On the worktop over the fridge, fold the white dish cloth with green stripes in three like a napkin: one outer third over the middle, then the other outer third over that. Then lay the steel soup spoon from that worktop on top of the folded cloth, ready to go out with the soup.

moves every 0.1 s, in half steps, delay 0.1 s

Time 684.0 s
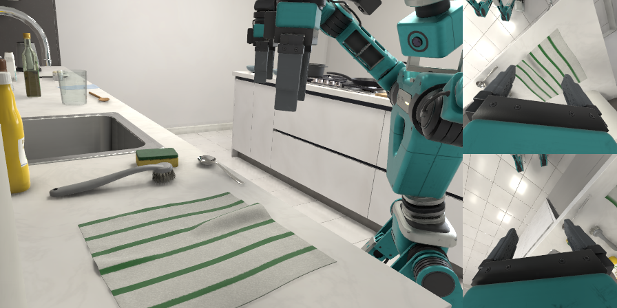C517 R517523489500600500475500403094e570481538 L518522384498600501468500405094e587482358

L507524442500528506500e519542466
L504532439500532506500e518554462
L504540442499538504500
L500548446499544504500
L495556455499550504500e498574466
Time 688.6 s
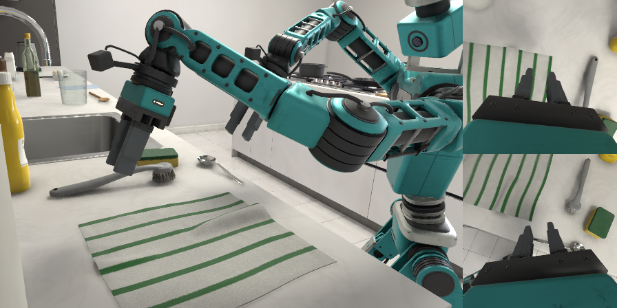C517 R500547438455579458417480552031e564487521 L453549387466591478446500584031e535529375

Re472544529
R499500501499500501500e472548526
Re473552521
Re474558517
Re475562513
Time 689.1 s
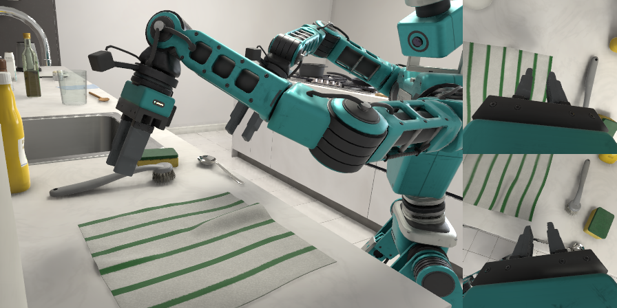C517 R500547438454578458417480552031e557501528 L453549387465591478446500584031e535529375

Re478564507
R495508488493508499493e483558495 L492506500500500500493
R486526461477526496500e487546475 L474516499
R481542440470534495500 L462530498
R481552435476528494500 L457546500
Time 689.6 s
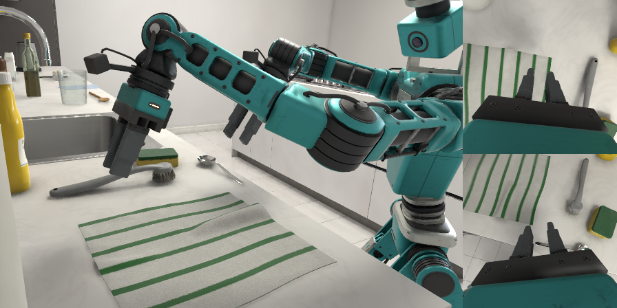C517 R498551433450574455424488564031e553516524 L449552387466591478446500584024e533529378

R484552440481518497500 L460552499
R487546451486512498500 L467548500
R490534467490508499500 L479534500
R496516483496504499500 L490516499
hold
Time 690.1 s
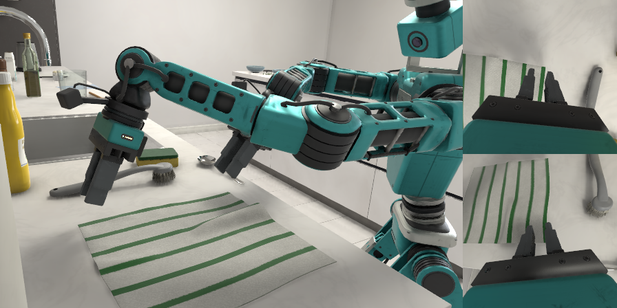C517 R494562420446569453434500575024e553523513 L441563386466591478446500584024e530532384

hold
hold
hold
hold
R496518502 L496516502
R492536503 L493534502
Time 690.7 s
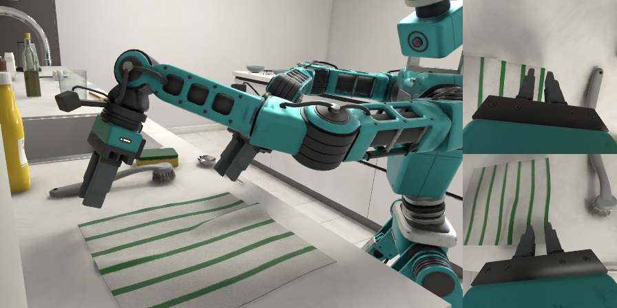C517 R494563420446570453434500575024e552524513 L441564387465591478446500584024e530532385

R492540503 L492538503
R493530502 L493532502
R496518502 L496516502
R500506500499500501500 L500506500
hold
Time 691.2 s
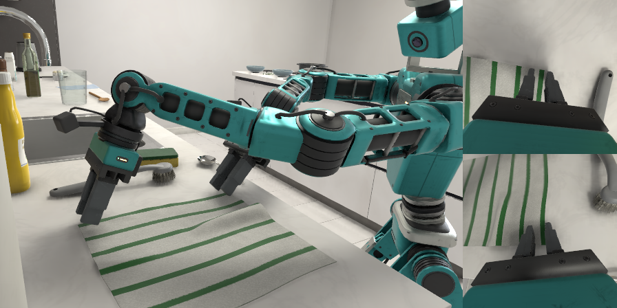C517 R492571420446569453434500575024e552528513 L439571387466591478446500584024e529535386

hold
hold
R499504499 L501504501
R499508499 L501510501
R499510499 L500512500
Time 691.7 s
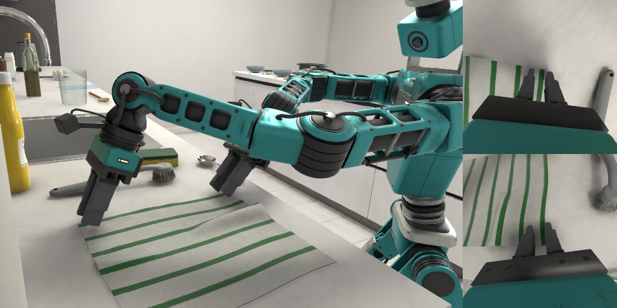C517 R492571420446569452434500575024e552528513 L439572387466591478446500584024e529536385

R499510501 L500512500
R500512500 L501512501
hold
hold
L499512499
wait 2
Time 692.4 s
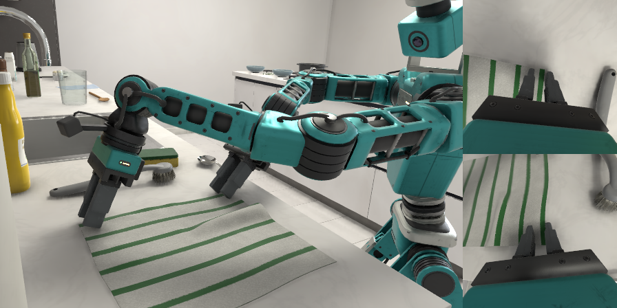C517 R492572420445568452434500575023e552529513 L440573388465591478446500584024e530536385

R497512500503500497476 L499512499501500499490
L499512499501500499490
L499512499501500499490
L497512500501500499493
L497512500501500499495
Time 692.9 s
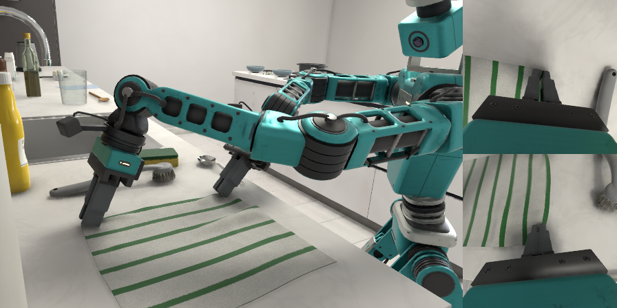C517 R492572420446569451434501575002e552529513 L440573387465591478447500584004e530536385

hold
hold
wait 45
R495488506503500500500 L497490503500500500500
R492466509504500501500 L498466509501500501500
R492442512503500503500 L499440513503498503500
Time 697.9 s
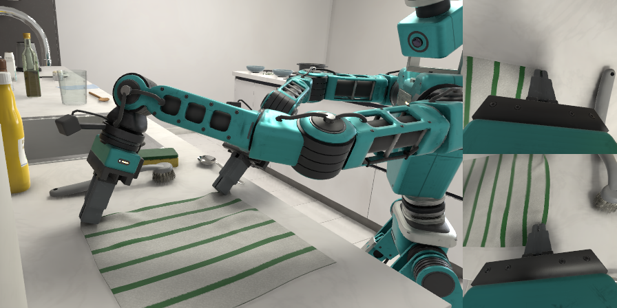C517 R491568421446569453434499575002e552527514 L439570388465591479447499585002e529535385

R493432520504500504500 L502430518504498504500
R489438539507498507500 L502438528509496508500
R486444555510498509500 L499448537513496512500
R484450560512498511500 L497454540515496513500
R480458562515496510500 L491460543515494513500
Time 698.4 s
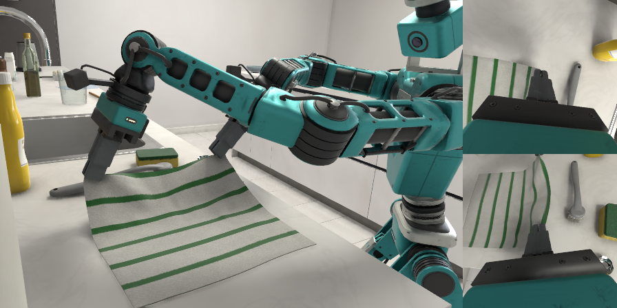C517 R488552432441569457433489574002e552517522 L440553396458590486444487582002e529530385

R472472558512496508500 L480472546513496509500
R466484553509498505500 L470482548510498506500
R467490543507500507500 L470490543507498507500
R474494533506500505500 L475494531506498505500
R484498518 L485498516504498504500
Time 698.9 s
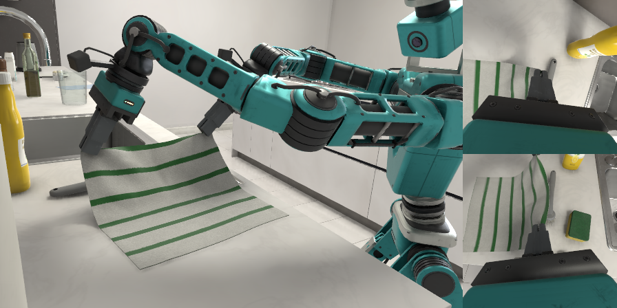C517 R480547446438569462433478571002e553514529 L433548408452588493443475579002e526526394

hold
hold
hold
hold
R515514484506498505500 L509512484506498505500
R531526468510498509500 L522526466512496508500
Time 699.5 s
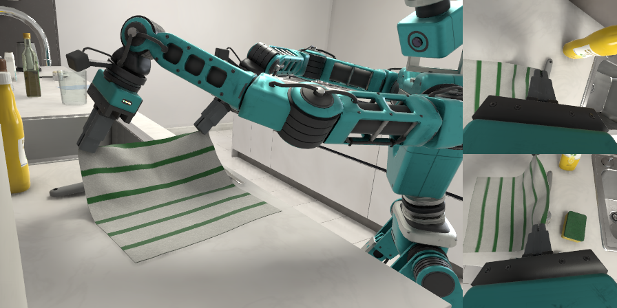C517 R480547446437568463433477571002e553514529 L432548409451587494443473578002e527528392

R540536455513498509500 L533536451516496509500
R543542452513496509500 L538540451518496510500
R540546452513496509500 L540544450516496512500e556538413
R537546455512498508500 L536544454513498509500e558526426
R530544463509498505500 L530542463510498506500
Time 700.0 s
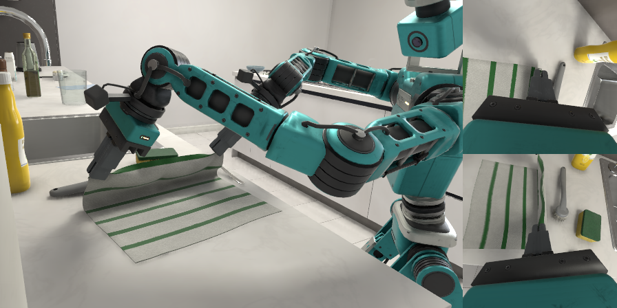C517 R490558434432567469434463565002e553515519 L442559395442582504444457570002e540540369

R524540470504498504500 L527540470507498504500
R518536476504500504500 L521536476506500502500
R519530479503500503524 L516530479506500502524
R511518488501500501500 L509518487
hold
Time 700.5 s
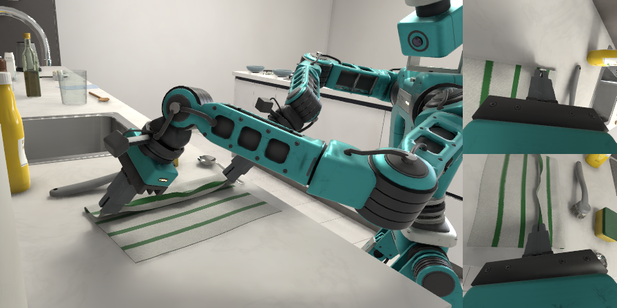C517 R496567427430566471435458563003e553518512 L448568388439579508445450567002e548543361

hold
hold
hold
hold
hold
R507480493497496497500 L505482491496500496500
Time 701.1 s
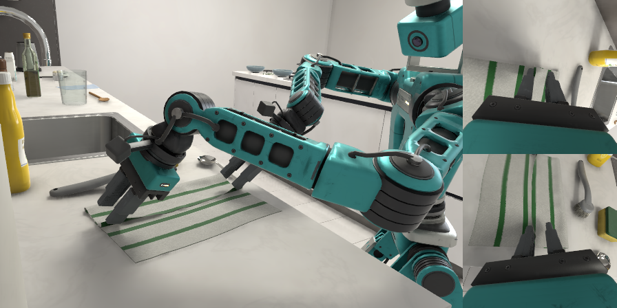C517 R497568426430566471435458563026e553518512 L448569388439579509445450567026e549543360

R515460484493494493500 L514462481491500492500
R527450473488490489500 L525452469484500488500
R536454460485486484500 L533454457478500483500
R545470446477482477500 L542470447472500475500
R550488438471476472500 L549490439466500469497
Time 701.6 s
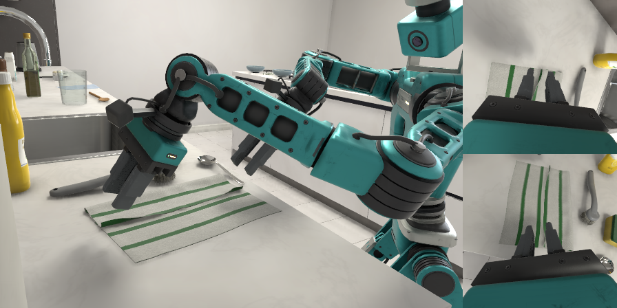C517 R505557417443569455423475559026e553517513 L456558378451587494439471574026e548537360

R549502439471476472500 L549504439466500469500
R545512446474478475500 L544514445469500472500
R531530466484486485500 L528530466481500483500
R509542487 L509542487493498493500
R503530497 L501532499
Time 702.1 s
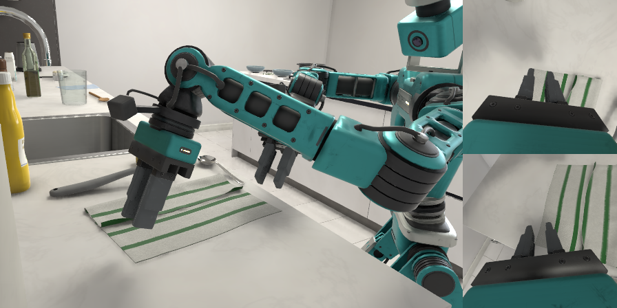C517 R514563405464567435413500549026e552527512 L464564367469591474436500577023e548536360

hold
hold
R499500501
hold
hold
R500516497 L503516497
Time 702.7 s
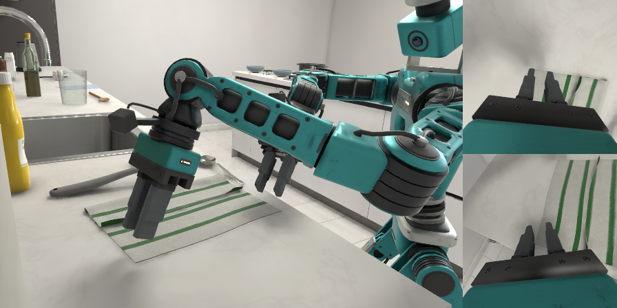C517 R514564406464567435413500549026e552528512 L465565367469591474436500577023e549537360

R501532496499500499500 L504532493
R502536494 L504536493500502500500
R503530497 L504528496
R501516499 L503516497
hold
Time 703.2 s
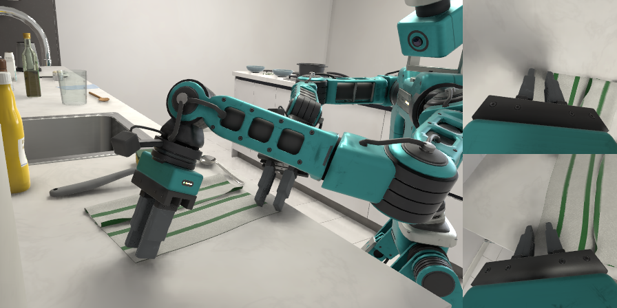C517 R514571405464567435413501549026e553532512 L466572365469591474436500577023e551538358

R500500500
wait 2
R500504500 L501502501
R500508500 L501506501
R500508497
R499510499500500500497 L500508500
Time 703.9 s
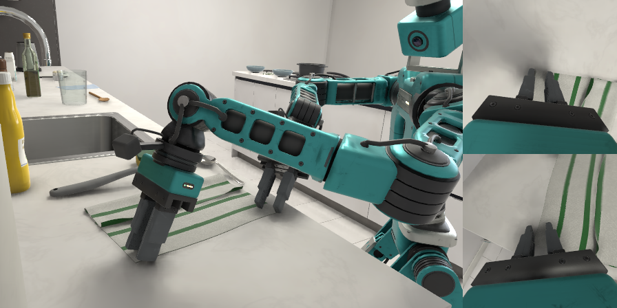C517 R514572404464566435413500549026e553532512 L466573366468591474436500577023e551539357

L500510500
L500510500501500499500
hold
hold
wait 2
R500510500503502497490 L500510500500500497477
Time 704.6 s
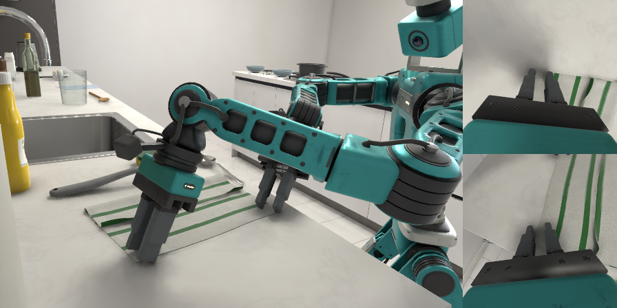C517 R514572404464566434413500548023e553533512 L466573366468591475436499577023e552539357

R500510500503502497490
R499510499503500500490
R499510499503500500493
R499510501501500499493
R499510501
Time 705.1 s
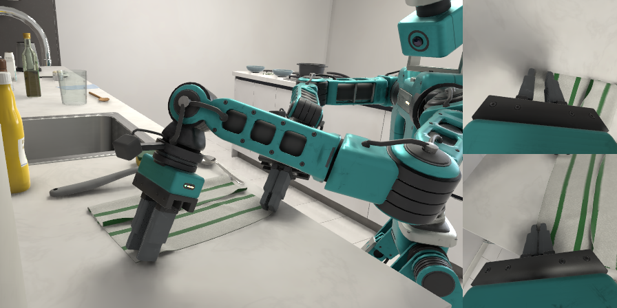C517 R514572404463566434413500549004e553532512 L466573366468591475436499577023e551539357

hold
hold
hold
hold
hold
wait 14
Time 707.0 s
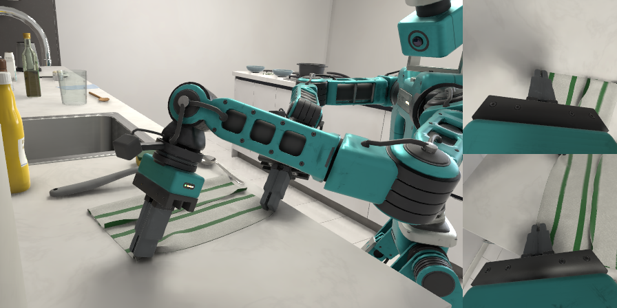C517 R514572404463566434413500549004e553532512 L466573366468591475436499577002e551539357

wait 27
R493488505502502494500 L496486504496500499500
R487466512501504487500 L491464510489502498500
R475450526497508479495 L479448527480504498500
R465448539496510472500 L470446540473504497500
R453458549495512466500 L459456552466504496500
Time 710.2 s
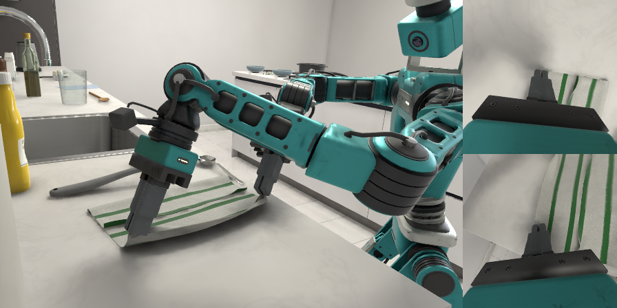C517 R509562410470570435417514553002e552529514 L462563371469588463438511578002e543537365

R449472557496516462500 L452466559461506495500
R447490563496516462500 L451486564461506495500
R447508563498514466500 L451504564467504495500
R452522557500512470500 L454518558471502496500
R460526548500512476500 L460524550476504497500
